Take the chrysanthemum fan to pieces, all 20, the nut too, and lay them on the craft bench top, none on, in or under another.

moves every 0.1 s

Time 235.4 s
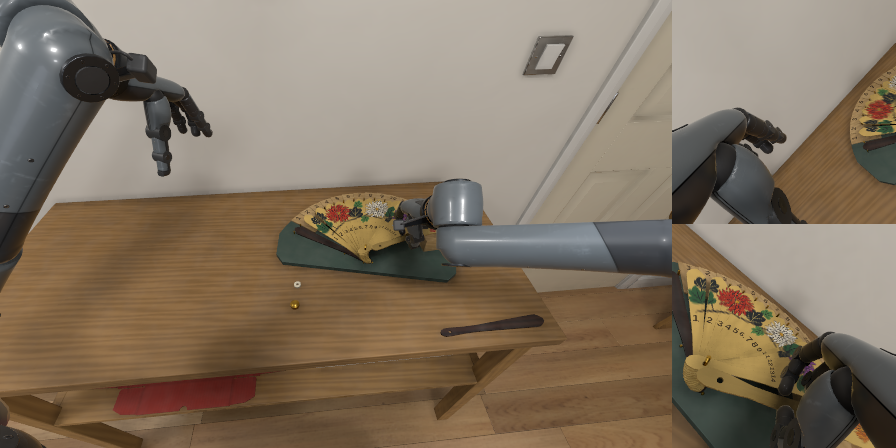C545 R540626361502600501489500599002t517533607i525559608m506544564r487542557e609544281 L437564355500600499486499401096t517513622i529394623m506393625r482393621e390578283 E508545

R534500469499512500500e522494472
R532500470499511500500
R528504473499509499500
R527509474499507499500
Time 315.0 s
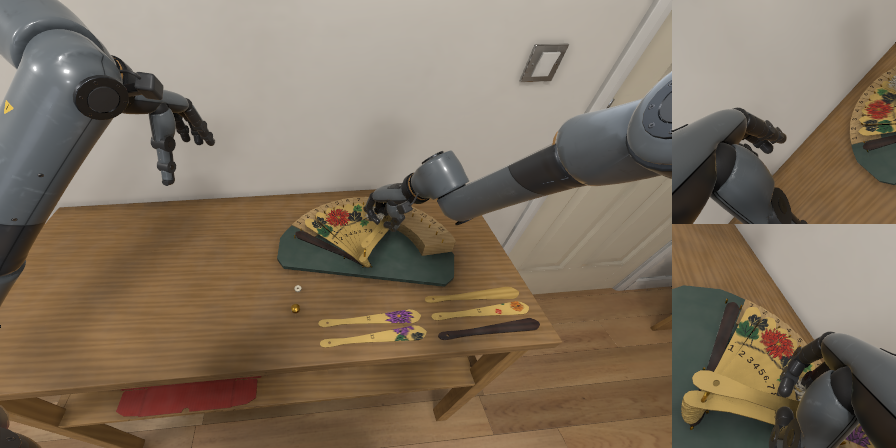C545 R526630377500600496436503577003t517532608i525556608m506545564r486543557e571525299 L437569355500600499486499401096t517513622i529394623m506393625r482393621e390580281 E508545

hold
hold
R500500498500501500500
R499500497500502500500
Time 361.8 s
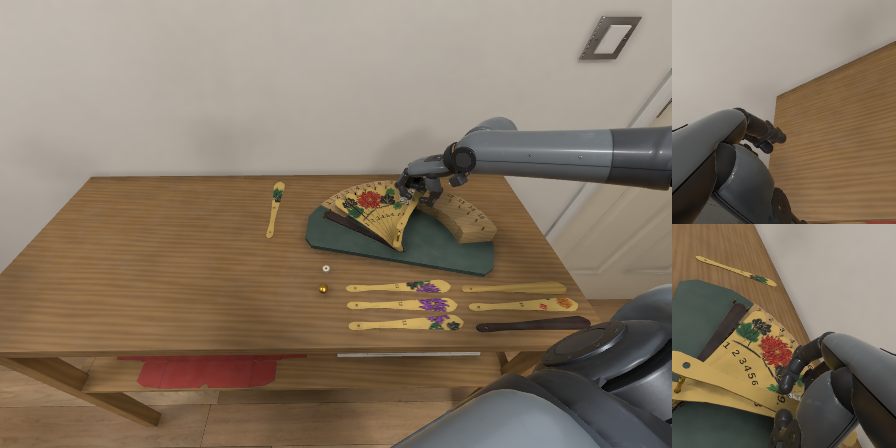C546 R545617383502600502427500568006t517530607i525560609m506544569r487542561e608537297 L378568300501600500542499409096t517513622i529394623m506393625r482393621e380580212 E475546

R494499501
R488499502500498500500
R482500502500497500500
R475500504500495500500
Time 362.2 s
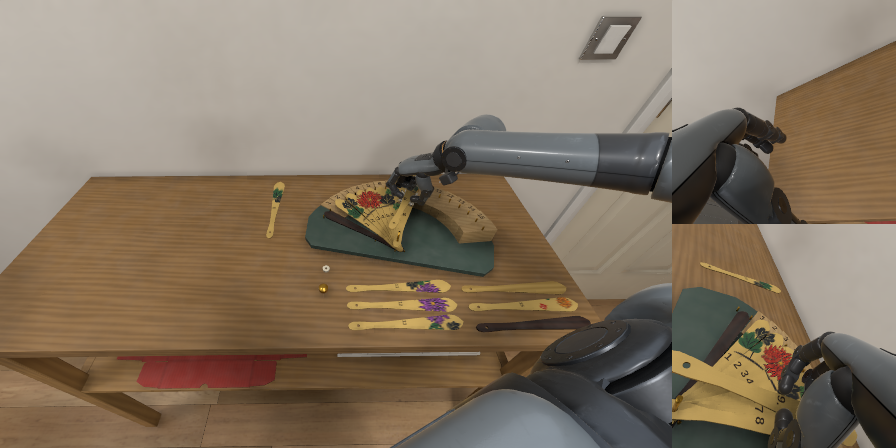C546 R539617384502600502424500565006t517530607i525560609m506544569r487542561e608541299 L378568300501600500542499409096t517513622i529394623m506393625r482393621e380580212 E475546

R470501505500495500500
R466501506501494500500
R464500507501493500500e487525519
R464500506500494500500
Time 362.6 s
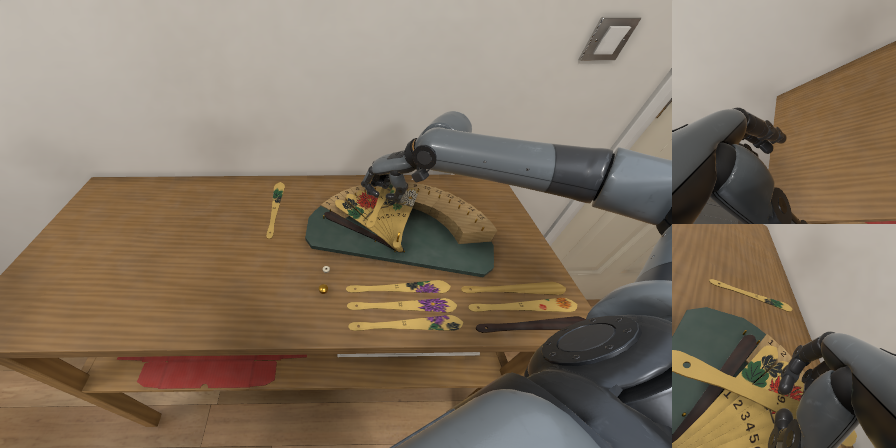C546 R524618386502600502418500558006t517530607i525560609m506544569r487542561e604554306 L378568300501600500542499409096t517513622i529394623m506393625r482393621e380580211 E475546

R463500506501494500500
R463501506501493500500
R464500506501493500500
R463500506500494500500
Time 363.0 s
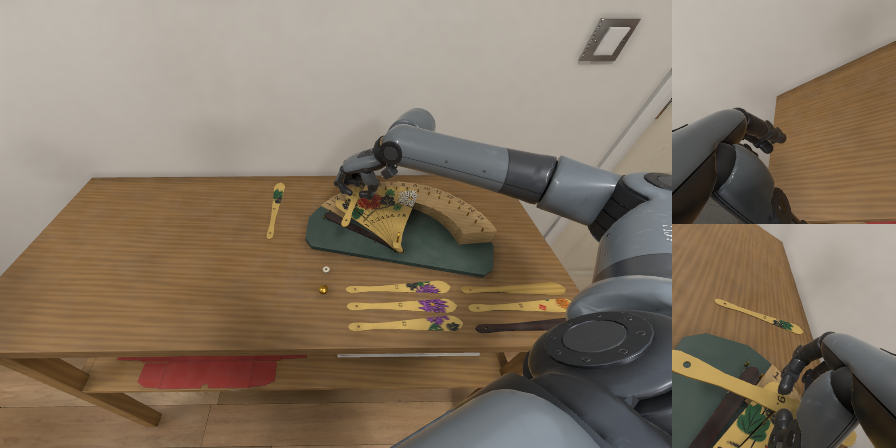C546 R508619388502600503413500549006t517530607i525560609m506544569r487542561e595563314 L378569300501600499542499409096t517513622i529394623m506393625r482393621e380580211 E475546

R464500506500494500500
R464500506501494500500
R464500506501494500500
R464502506501494500500
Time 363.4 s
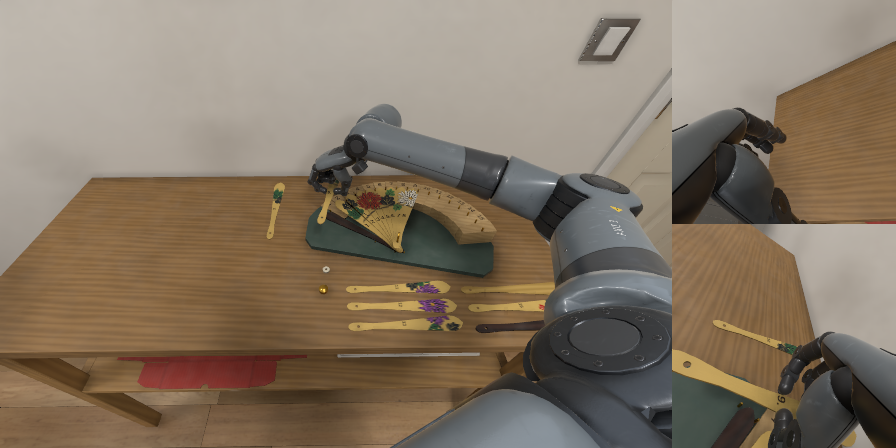C546 R493619391502600503409500541006t517530607i525560609m506544569r487542561e583569322 L378569300500600500542499409096t517513622i529394623m506393625r482393621e380580211 E475546

R465504506501494500500
R466506506500495501500
R468507506500496501500
R468510506501496500500t501503500i500497499
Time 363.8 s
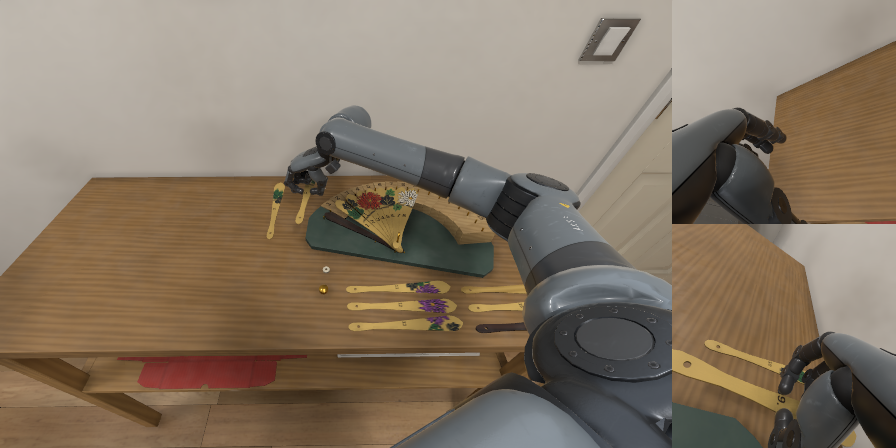C546 R478622394501600503406500534006t517530607i525560609m506544569r487542561e569573327 L378569300501600499542499409096t517513622i529394623m506393625r482393621e380580211 E475546

R468511506501497500500t501503499m500500499
R469512505501497500500t501504499i500496498r500500499
R470512506501497500500m500500498r500500498
R469512506500497500500
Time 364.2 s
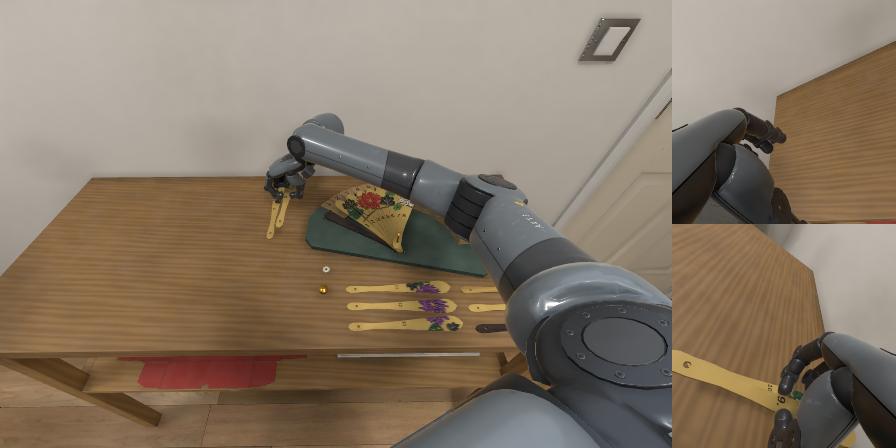C546 R464628396501600503404500529006t517530608i525559609m506544567r487542560e554575330 L378569300500600499542499409096t517513622i529394623m506393625r482393621e380580211 E475546

R469512506501497500500
R470512505501497500500m500500499
R471512505501497500500
R475511505
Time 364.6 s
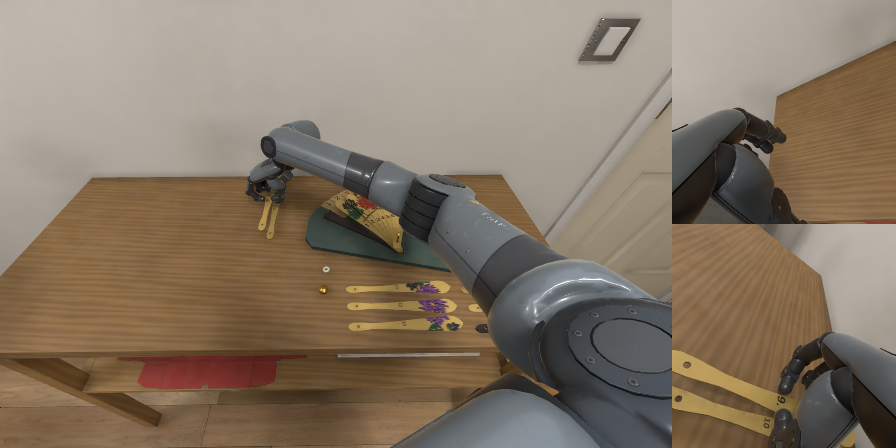C546 R451633398501600503403500524006t517530608i525559609m506544566r487542559e537575330 L378569300501600499542499409096t517513622i529394623m506393625r482393621e380580211 E475546

R479511504501498501500
R485511503
R489510502500499500500
R494509501
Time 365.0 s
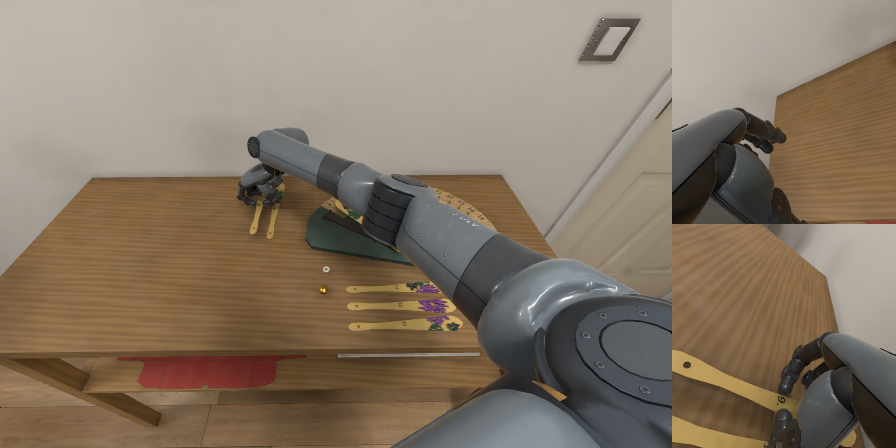C546 R445638399501600503403500523006t517530608i525559609m506544566r487542559e522573327 L378569300501600499542499409096t517513622i529394623m506393625r482393621e380580211 E475546

R498508500
R501506500
R500505500
R500504500
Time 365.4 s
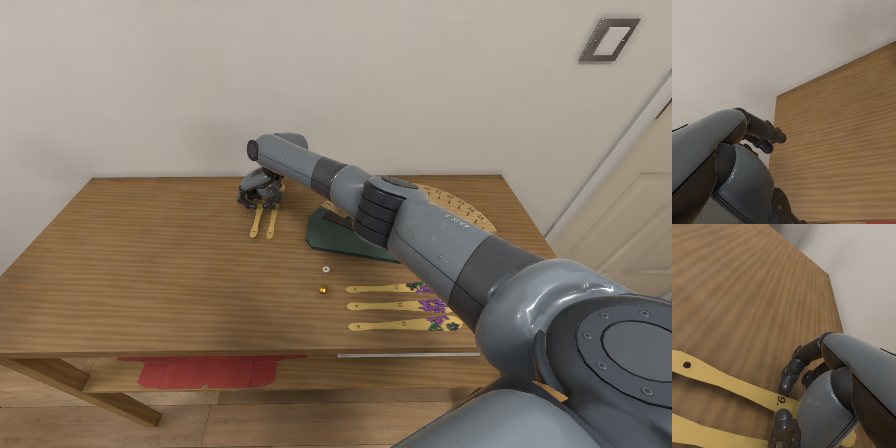C546 R445641399501600504403500523006t517530608i525559609m506544566r487542559e519573326 L378568300501600499542499409096t517513622i529394623m506393625r482393621e380580211 E475546

R499502500
hold
hold
hold
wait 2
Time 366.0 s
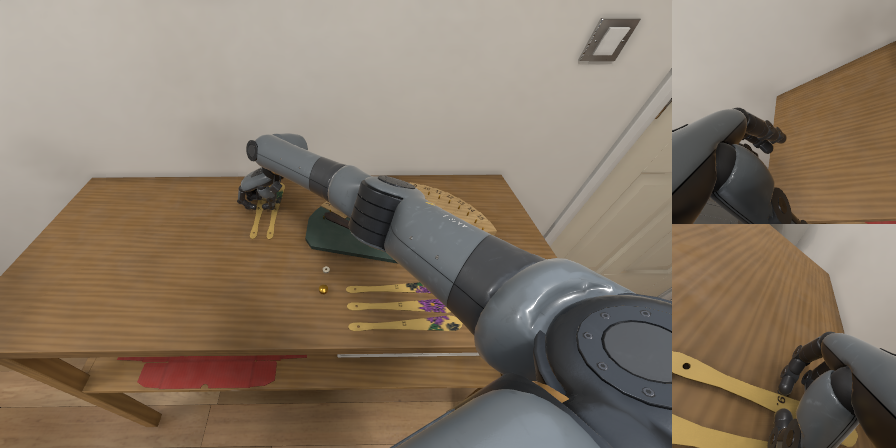C546 R445641399501600504403500523006t517530608i525559609m506544566r487542559e518573325 L378569300501600500542499409096t517513622i529394623m506393625r482393621e380580211 E475546

hold
R501500500
hold
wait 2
Rt500502499i500498499
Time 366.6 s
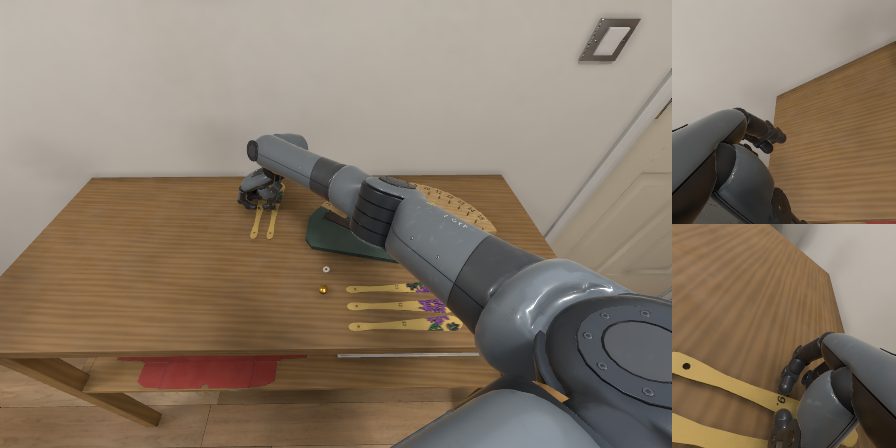C546 R445641399501600504403500523006t517530608i525559609m506544566r487542559e518573325 L378569300501600500542499409096t517513622i529394623m506393625r482393621e380580211 E475546

Rt499500500i500499500
Rt500499500i500501500
Rt500498500i500502500
Rt500497500i500503500
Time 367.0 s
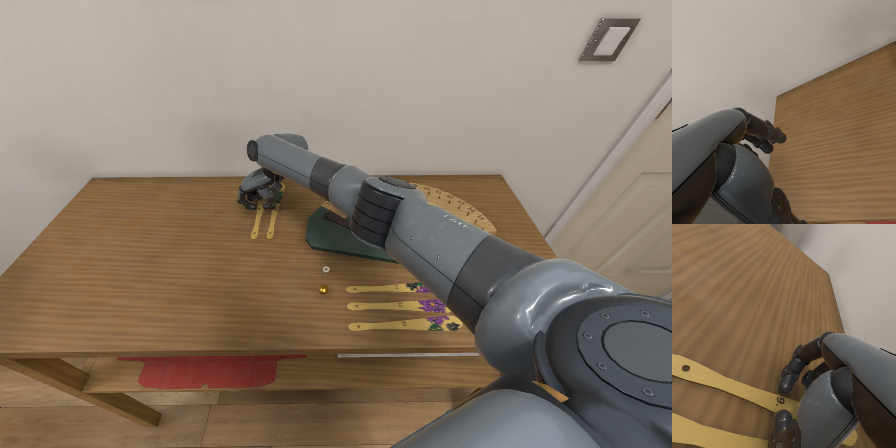C546 R445641399501600504403500523008t517528608i525561609m506544566r487542559e518573325 L378569300501600500542499409096t517513622i529394623m506393625r482393621e380580211 E475546

Rt500498500i500505500m500500504r500499503
Rt501499500m500500506r500499505
Rm500500506r500499505
Rm500500505r500500504
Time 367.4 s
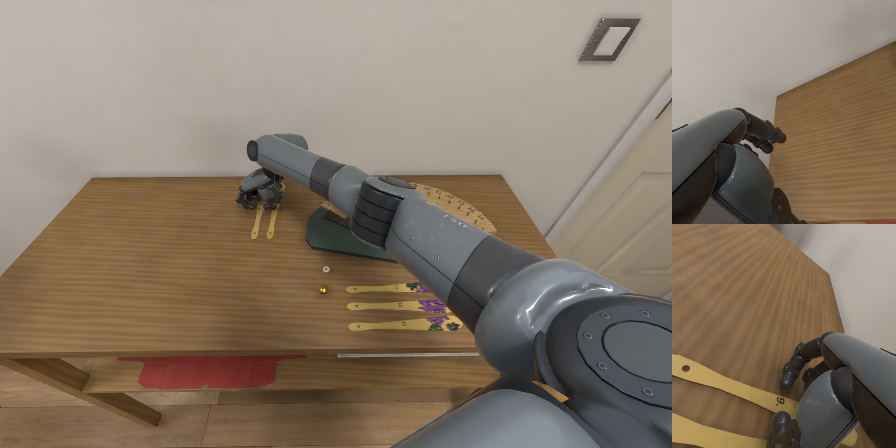C546 R445641399501600504403500523011t517527608i526565609m506544572r487540564e518573325 L378569300501600500542499409096t517513622i529394623m506393625r482393621e380580211 E475546

Rr500500503
hold
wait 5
R500498500
R499496499
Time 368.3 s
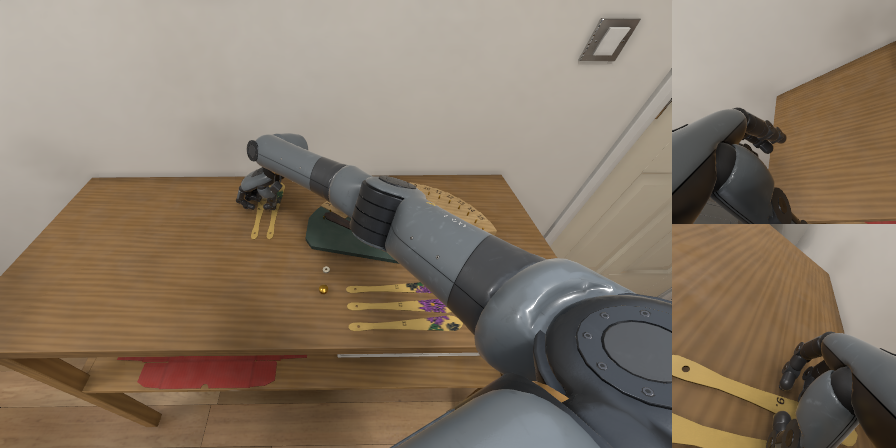C546 R445641399501600504403500523011t517527608i526565609m506544574r487540567e518573325 L378569300501600499542499409096t517513622i529394623m506393625r482393621e380580211 E475546

R500492499
R502489500
R507486500
R513485499500501501500e535502510
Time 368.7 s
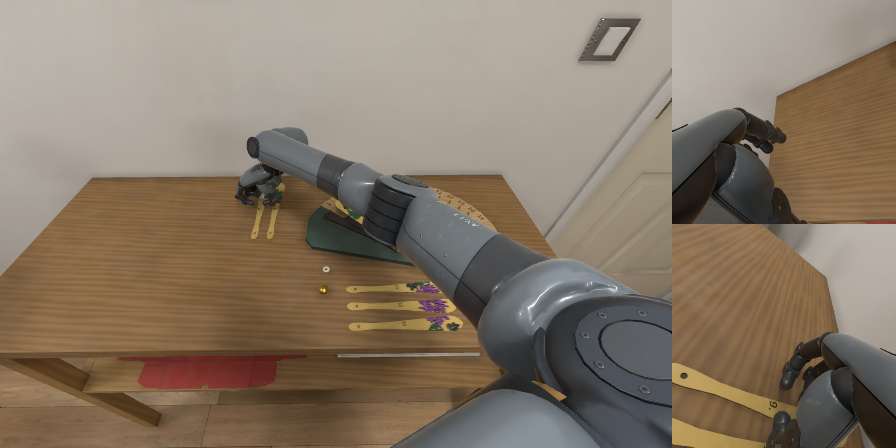C546 R446636399501600504403500523011t517527608i526565609m506544574r487540567e524574328 L378569300501600500542499409096t517513622i529394623m506393625r482393621e380580211 E475546

R522485496500503501500
R530484494500503501500 L501499500
R536483493500504501500
R539483492499504502500
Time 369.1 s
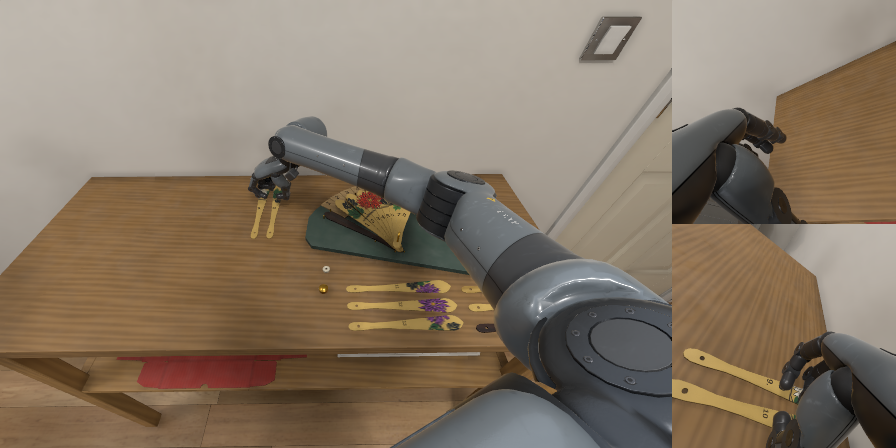C546 R458629397500600505404499528011t517527608i526565609m506544574r487540567e547574331 L378568300501600500542499409096t517513622i529394623m506393625r482393621e380580211 E475546

R540484493499504502500
R540484493499504501500
R540485493499504501500
R539487494499504501500
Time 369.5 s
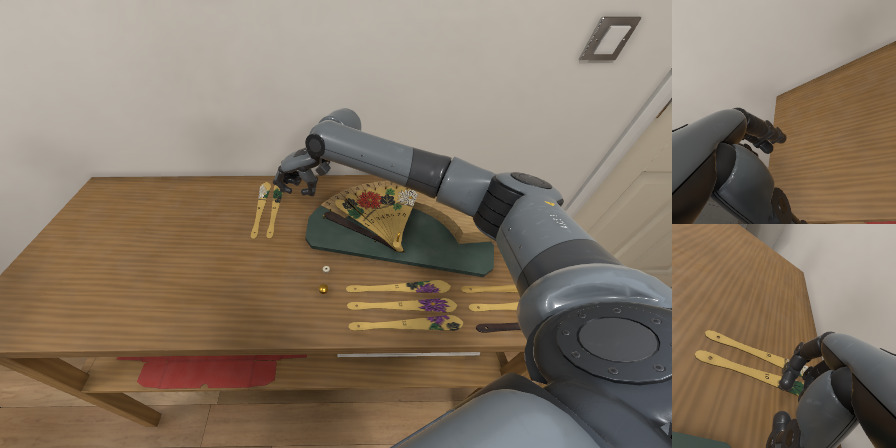C546 R475622394498600504406497534011t517527608i526565609m506544574r487540567e567573328 L378568300501600500542499409096t517513622i529394623m506393625r482393621e380580211 E475546

R540490494500504501500
R541493494500504502500
R541497494499504502500e535488484
R542500494499505501500
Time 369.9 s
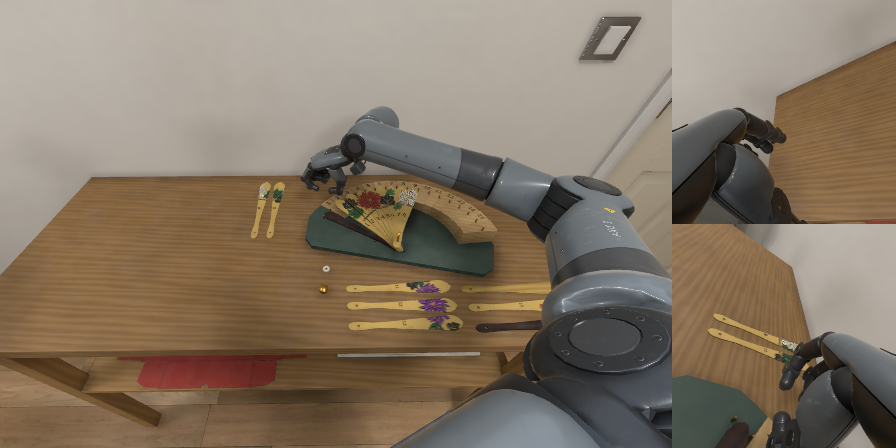C546 R493619392496600505408494540011t517527608i526565609m506544574r487540567e583569322 L378568300501600500542499409096t517513622i529394623m506393625r482393621e380580211 E475546

R543501494499505501500
R544501494500504501500
R543501493500504501500
R542501493499505501500
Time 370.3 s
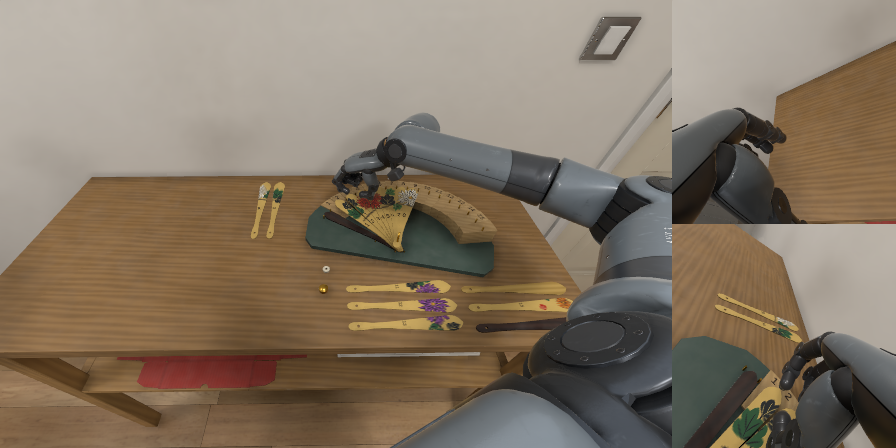C546 R512619389495600505412493546011t517527608i526565609m506544574r487540567e597563313 L378568300501600500542499409096t517513622i529394623m506393625r482393621e380580211 E475546

R542501493499505501500
R543501493500504501500
R541501493500504502500
R539502493499504502500
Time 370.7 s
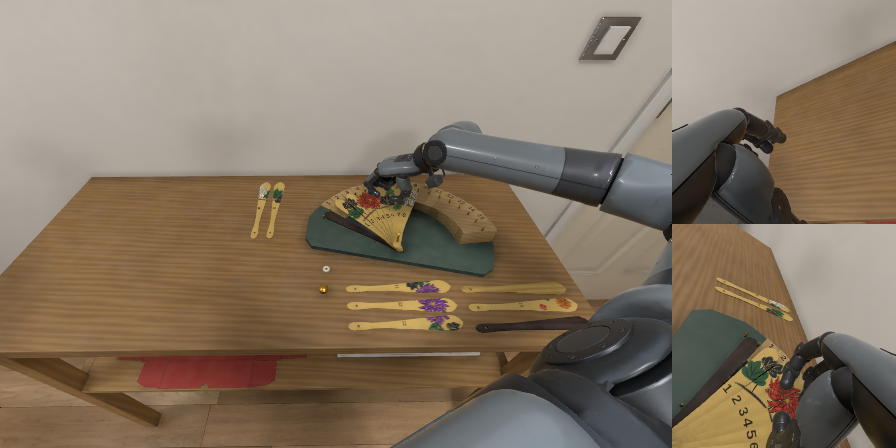C546 R530619386492600506415490552011t517527608i526565609m506544574r487540567e606553303 L378568300501600500542499409096t517513622i529394623m506393625r482393621e380580211 E475546

R533504495499504501500
R525507497
R514510498500501500500
R507512499500501500500
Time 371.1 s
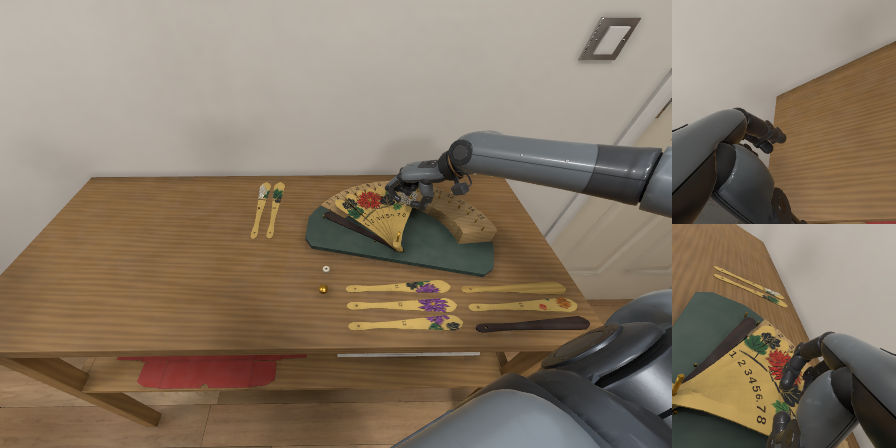C546 R541622385491599506417490556011t517527608i526565609m506544574r487540567e609548299 L378568300501600500542499409096t517513622i529394623m506393625r482393621e380580212 E475546

R503513499
R501514499
R500513500
R500511500
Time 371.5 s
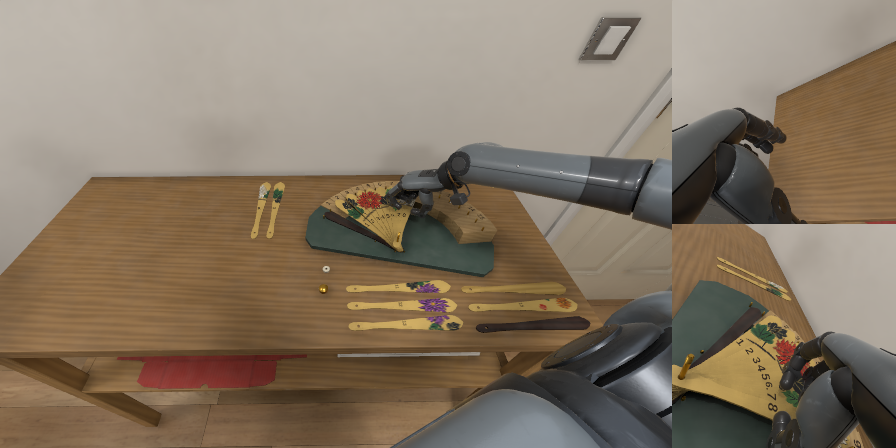C546 R542628384491599506418490556011t517527608i526565609m506544574r487540567e609551299 L378568300501600500542499409096t517513622i529394623m506393625r482393621e380580211 E475546

R500508499
R500506499
R500504500
R500503500
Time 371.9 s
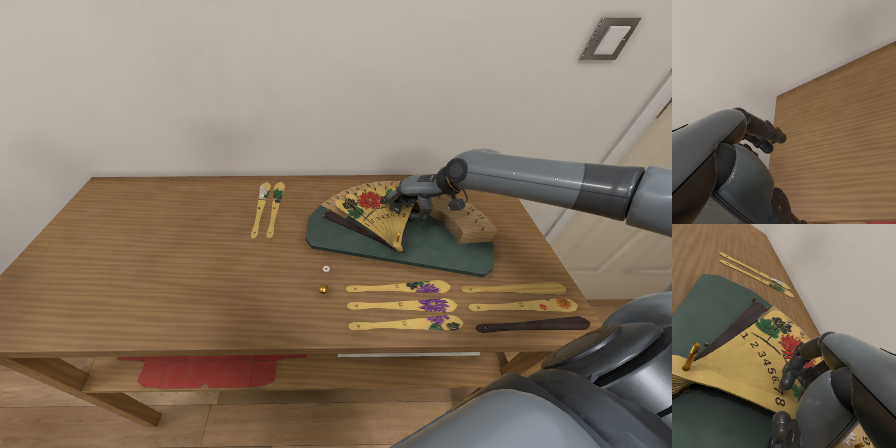C546 R542631384492599506418490556011t517527608i526565609m506544574r487540567e609553299 L378568300501600500542499409096t517513622i529394623m506393625r482393621e380580212 E475546

R500502500
R500502500
hold
hold
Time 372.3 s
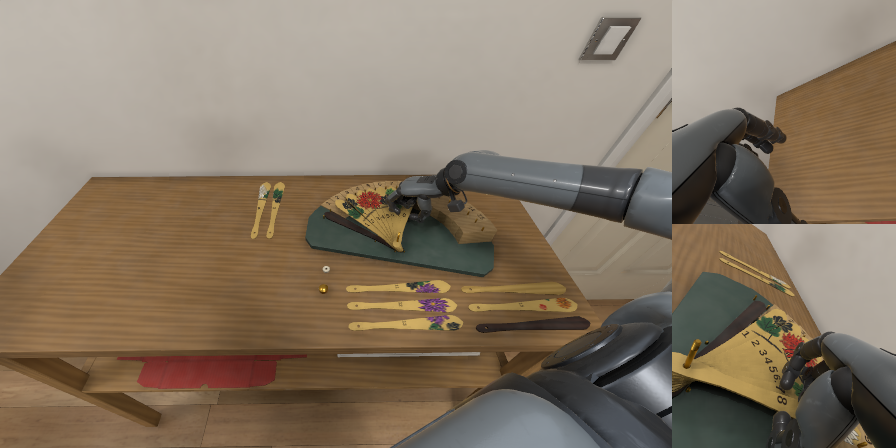C546 R542632384492599506418490556011t517527608i526565609m506544574r487540567e609554299 L378568300501600500542499409096t517513622i529394623m506393625r482393621e380580211 E475546

Rt500503499i500498500
Rt500505499i500495500
Rt500505500
Ri500496500
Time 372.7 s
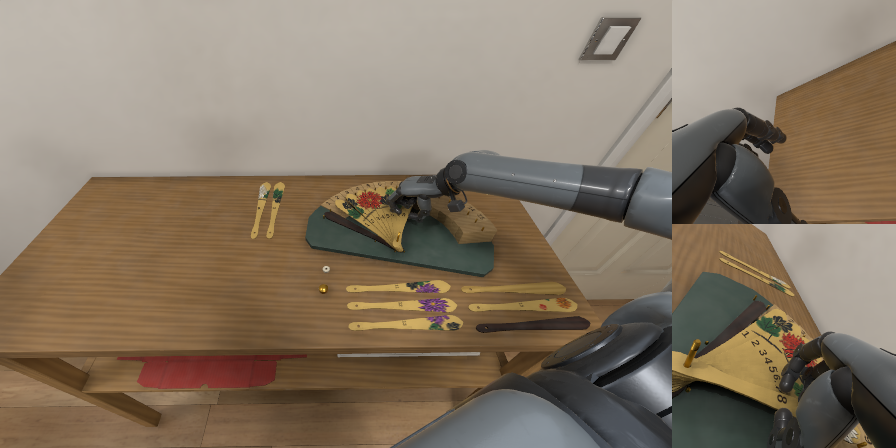C546 R542632384492599506418490556006t517530607i525561609m506544574r487540567e609554299 L378568300501600500542499409096t517513622i529394623m506393625r482393621e380580211 E475546

Rt500498500i500500501
Rt500500499i500498499m500500499r500500499
Rt501501498i500497498m500500497r500500497
Rt501503499i500496498
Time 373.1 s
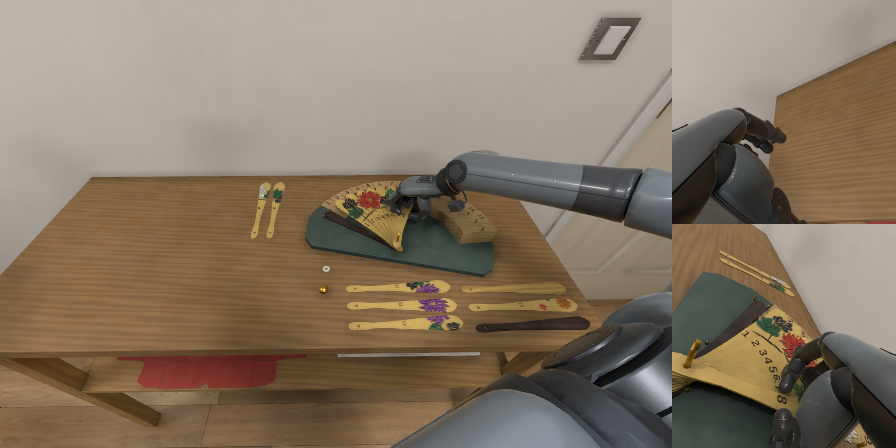C546 R542632384492599506418490556006t517530607i525561609m506544573r487540565e609554299 L378568300501600500542499409096t517513622i529394623m506393625r482393621e380580211 E475546

Rm500500497r500500497
Rm500500497r500500497
Rm500500497r500500497
Rt500503499m500500497r500500497
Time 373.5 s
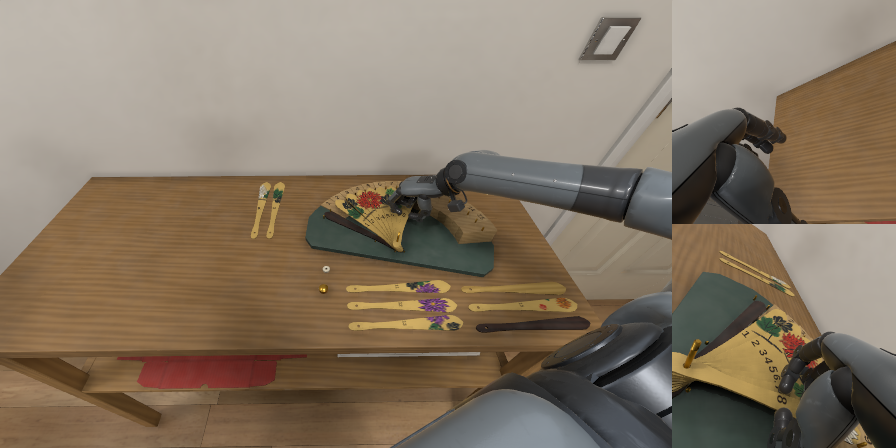C546 R542632384492599506418490556006t518530607i525560609m506544569r487540561e609554299 L378568300501600500542499409096t517513622i529394623m506393625r482393621e380580211 E475546

R500502500m500500497r500501498
R500503500
hold
hold
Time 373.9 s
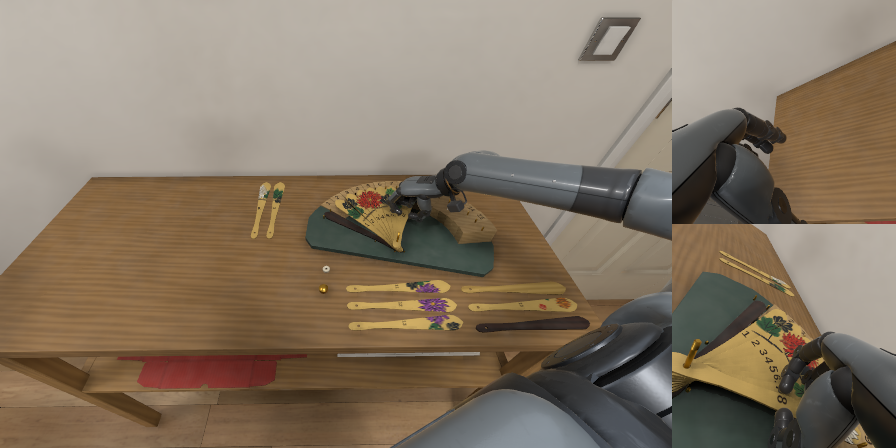C546 R542632385491599506418490556006t517530607i525560608m506544566r487541559e609554300 L378568300501600500542499409096t517513622i529394623m506393625r482393621e380580212 E475546

hold
R500502500499500498500
R500500500498500497500
R499498500498500495500
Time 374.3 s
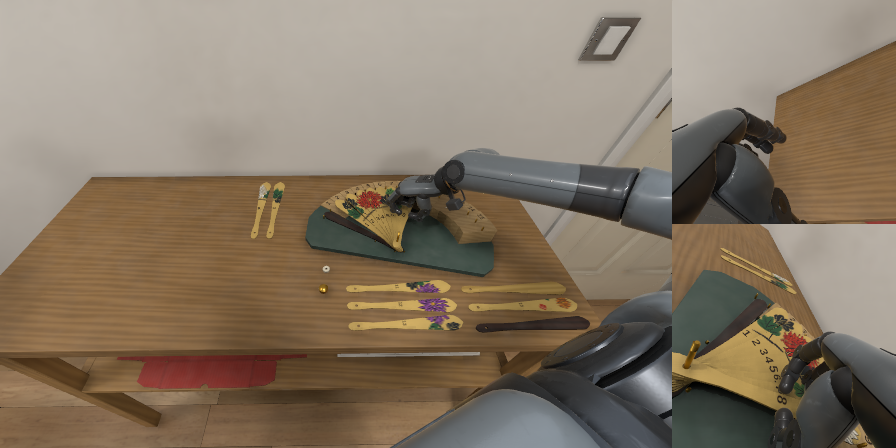C546 R542632384495600504418493556006t517530607i525560608m506544566r487541559e608554300 L378568300501600500542499409096t517513622i529394623m506393625r482393621e380580212 E475546

R499497500498500494500
R499495500498500495500e497493504
R500494500499500497500
R500493500500500498500
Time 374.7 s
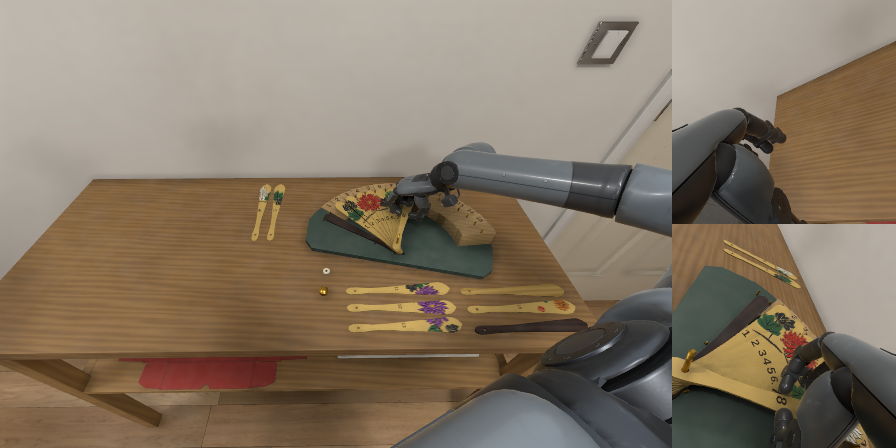C546 R542632384501600502417500556006t517530607i525560609m506544566r487541559e607553302 L378570300501600499543499409096t517513622i529394623m506393625r482393621e380581211 E475546

R501494499
R501493500
R500494500
R500495500
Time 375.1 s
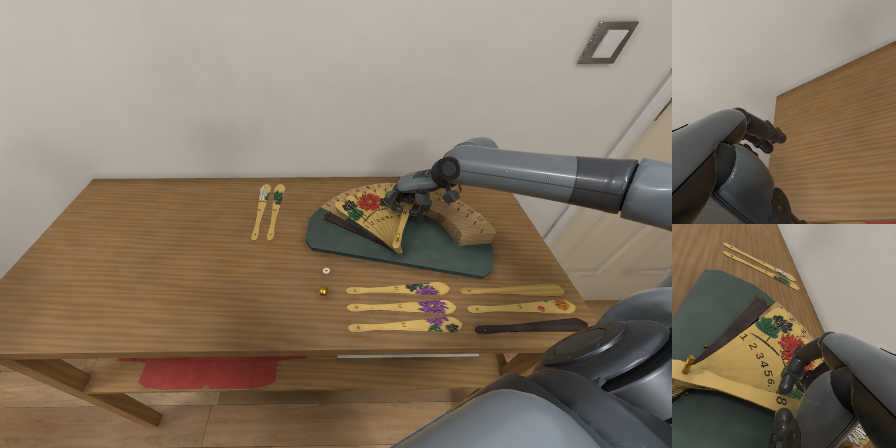C546 R542629384502600502417500556005t517530607i525560608m506544566r487541559e608552301 L378570300501600499542499409096t517513622i529394623m506393625r482393621e380581211 E475546

R500496500
hold
hold
hold
R500499500
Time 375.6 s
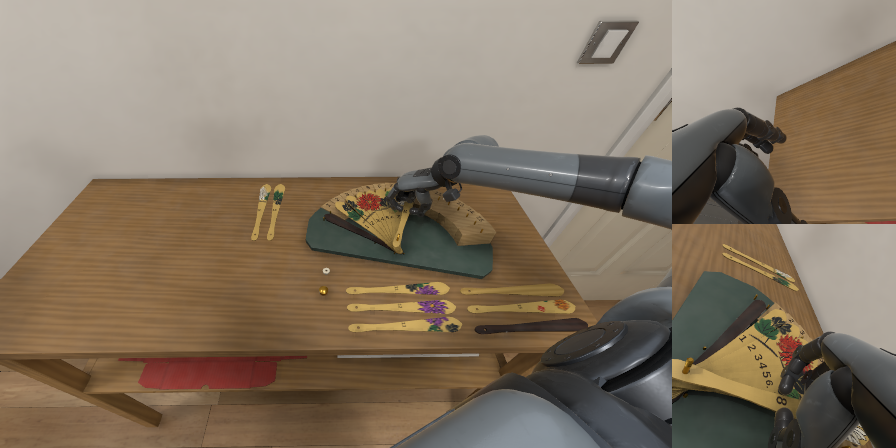C546 R542628384502600502417500556005t517530607i525560608m506544566r487541559e608551301 L378570300501600499542499409096t517513622i529394623m506393625r482393621e380581211 E475546

R500497500
R500496500
R499495500
R499495500
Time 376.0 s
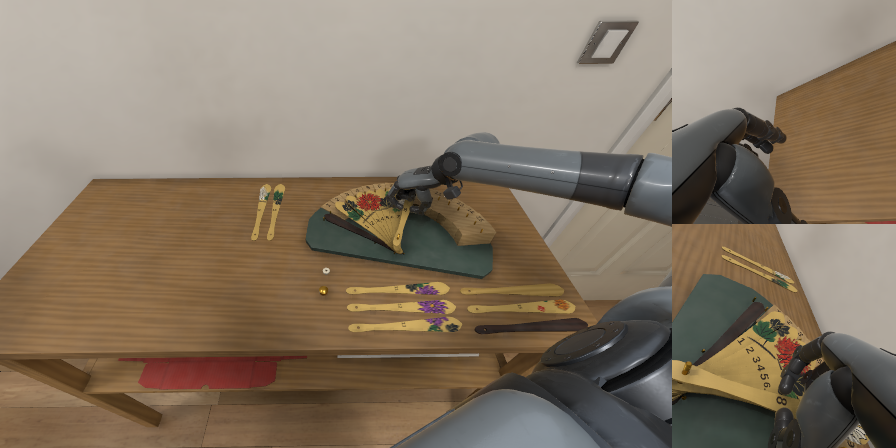C546 R542627384502600502417500556005t517530607i525560608m506544566r487541559e608550301 L378570300501600500542499409096t517513622i529394623m506393625r482393621e380581211 E475546

R500495500
R500496500
R500497500
hold
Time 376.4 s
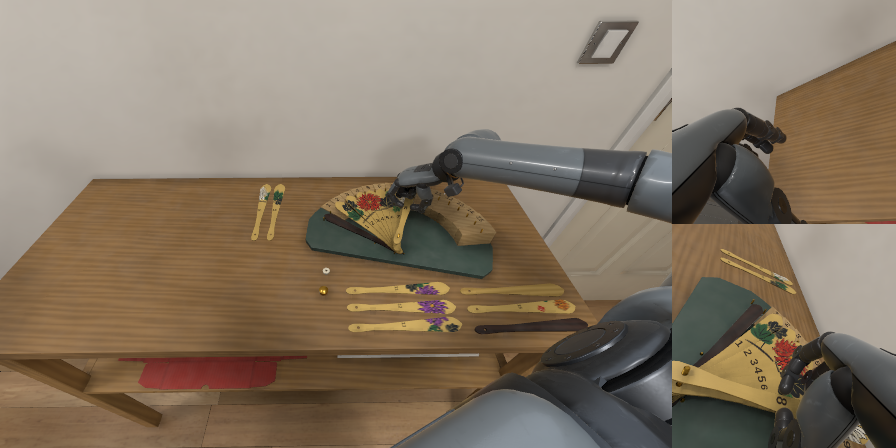C546 R542625384502600502417500556005t517530607i525560608m506544566r487541559e608549301 L378570300501600500542499409096t517513622i529394623m506393625r482393621e380581211 E475546

hold
hold
R500498500
R500497500
R500496500
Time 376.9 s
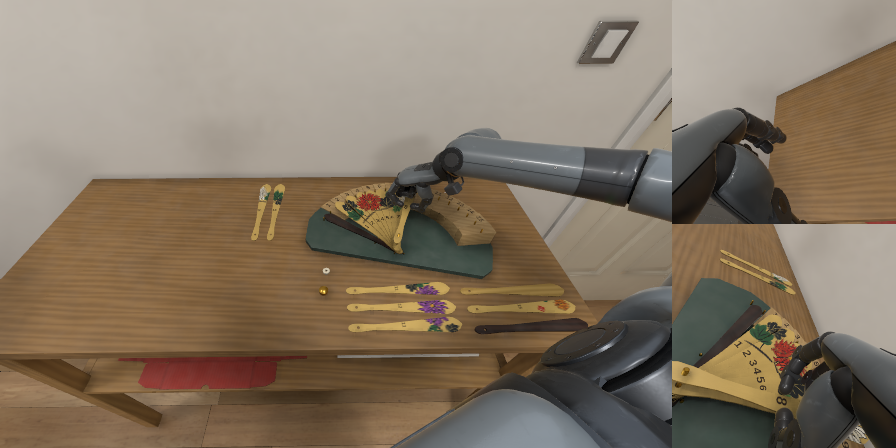C546 R542625384502600502417500556005t517530607i525560608m506544566r487541559e608549301 L378570300501600499542499409096t517513622i529394623m506393625r482393621e380581211 E475546

R500496499
R500495499
R500495500
R500495500
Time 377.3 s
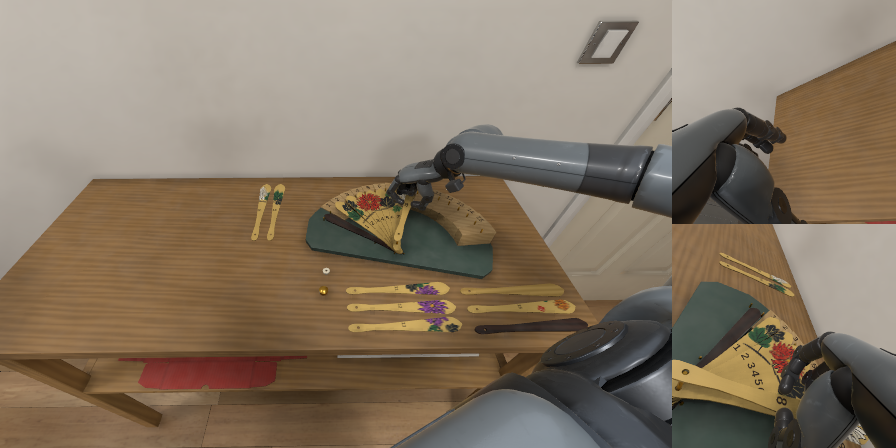C546 R542623384502600502417500556005t517530607i525560608m506544566r487541559e608548300 L378570300501600500542499409096t517513622i529394623m506393625r482393621e380581211 E475546

R501494500
R501494499
R500493500
R500492500
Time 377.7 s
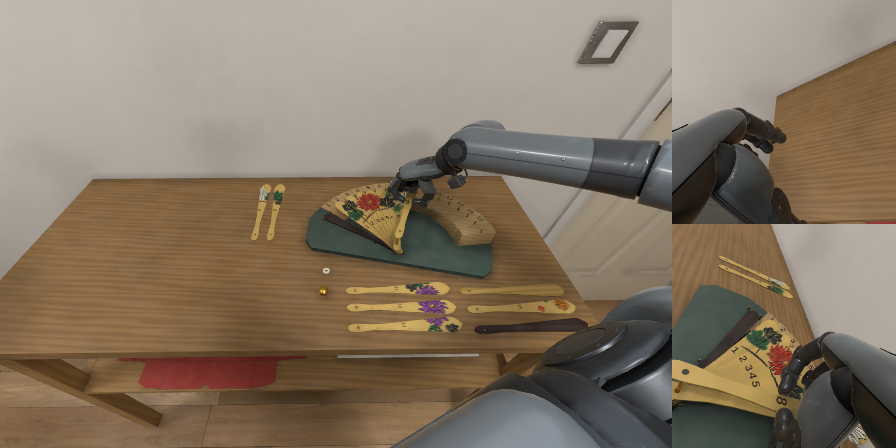C546 R542620384502600502417500556005t517530607i525560608m506544566r487541559e608546300 L378570300501600500542499409096t517513622i529394623m506393625r482393621e380581211 E475546

R500491500
R500493500
R500495500
hold
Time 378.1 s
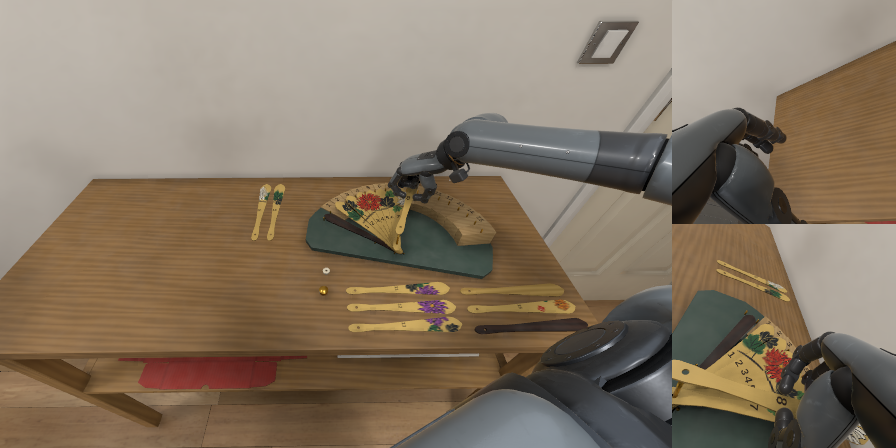C546 R542617384502600502417500556005t517530607i525560608m506544566r487541559e608544300 L378570300501600500542499409096t517513622i529394623m506393625r482393621e380581211 E475546

R500499500
hold
hold
R497500500
R494500501499499500500
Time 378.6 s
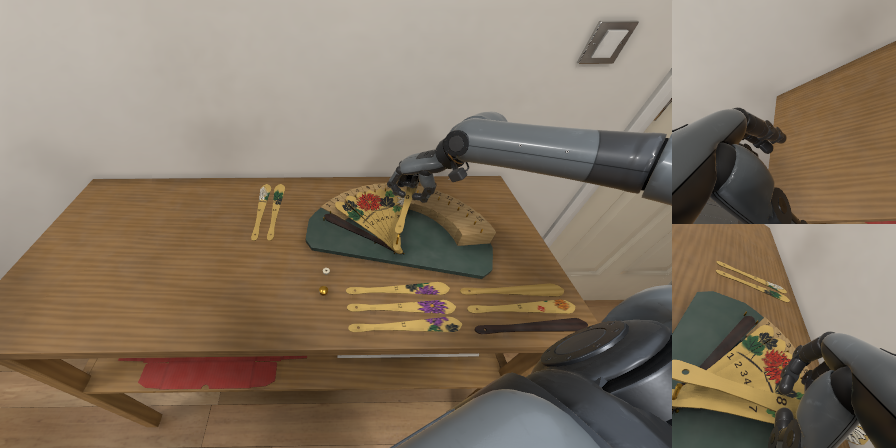C546 R541617384502600502417500556005t517530607i525560608m506544566r487541559e608544300 L378570300501600500542499409096t517513622i529394623m506393625r482393621e380581211 E475546

R489501502499498500500
R484501504499497500500
R479501505499497500500
R474501506499496501500
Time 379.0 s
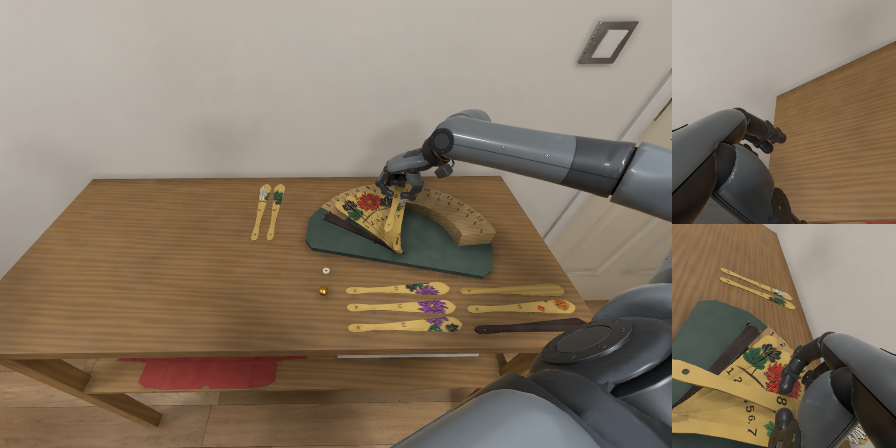C546 R534617386501600500415501552005t517530607i525560608m506544566r487541559e606551304 L378570300501600500542499409096t517513622i529394623m506393625r482393621e380581211 E475546

R470501507499495501500
R466501507499494500500
R465501508498494500500
R465501508498494500500
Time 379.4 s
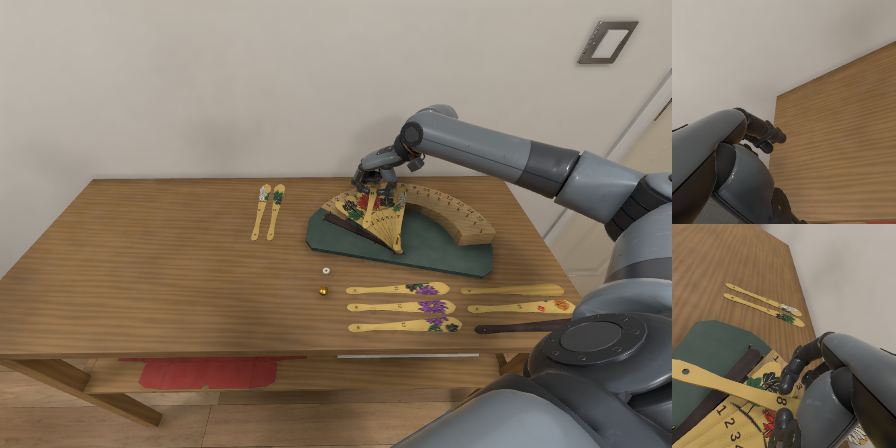C546 R519618389501600497410502544005t517530607i525560608m506544566r487541559e598561312 L378570300501600500542499409096t517513622i529394623m506393625r482393621e380581211 E475546

R465501507499494500500
R465501507499495501500
R466501508499495501500
R466502507498494500500
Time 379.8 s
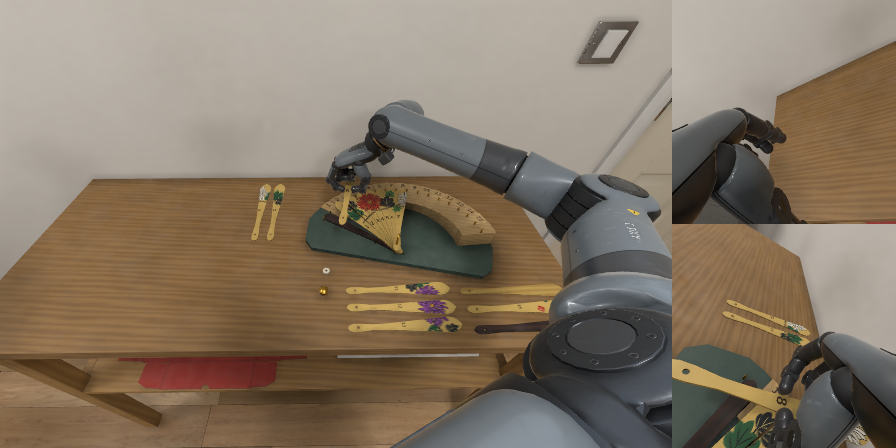C546 R504618392501600495407503536005t517530607i525560608m506544566r487541559e586568320 L378570300500600500542499409096t517513622i529394623m506393625r482393621e380581211 E475546

R467504507498495500500
R468506507499496501500
R470508507500496501500
R470509506499496500500
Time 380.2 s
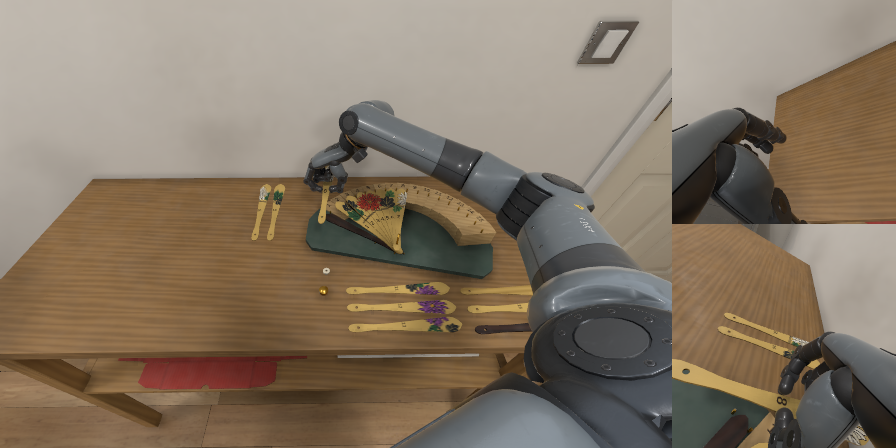C546 R490621395501600492405503530005t517530607i525560608m506544566r487541559e573572326 L378570300500600499542499409096t517513622i529394623m506393625r482393621e380581211 E475546

R471512506499497500500e470502510
R472514506500497500500
R474516506500498500500
R474517505500498500500
